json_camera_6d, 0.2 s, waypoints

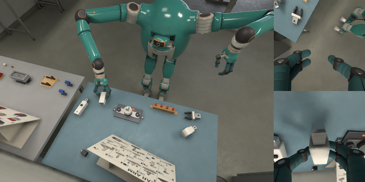R -234 38 1028, 3 88 48, 99 4 -13, 30, tips 0 -23 144, 12 24 146, -12 24 146. L 479 -128 852, 1 51 86, -23 -83 50, 38, tips 0 28 145, 12 -27 147, -12 -27 146. Base. Camera 967, -1 -52 -85
{"right": {"position": [-0.234, 0.038, 1.028], "rotation": [0.135, -0.479, 0.867, 0.991, 0.042, -0.131], "gripper": 0.030, "thumb": [0.000, -0.023, 0.144], "index": [0.012, 0.024, 0.146], "middle": [-0.012, 0.024, 0.146]}, "left": {"position": [0.479, -0.128, 0.852], "rotation": [-0.974, 0.197, -0.110, -0.225, -0.834, 0.503], "gripper": 0.038, "thumb": [0.000, 0.028, 0.145], "index": [0.012, -0.027, 0.147], "middle": [-0.012, -0.027, 0.146]}, "base": [0.000, 0.000, 0.000]}

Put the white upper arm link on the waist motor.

{"right": {"position": [-0.217, 0.041, 1.012], "rotation": [0.343, -0.498, 0.797, 0.931, 0.064, -0.360], "gripper": 0.015, "thumb": [0.000, 0.005, 0.131], "index": [0.012, 0.000, 0.137], "middle": [-0.012, 0.001, 0.138]}, "left": {"position": [0.480, -0.129, 0.852], "rotation": [-0.974, 0.197, -0.110, -0.225, -0.834, 0.503], "gripper": 0.038, "thumb": [0.000, 0.029, 0.145], "index": [0.012, -0.027, 0.147], "middle": [-0.012, -0.027, 0.147]}, "base": [0.000, 0.000, 0.000]}
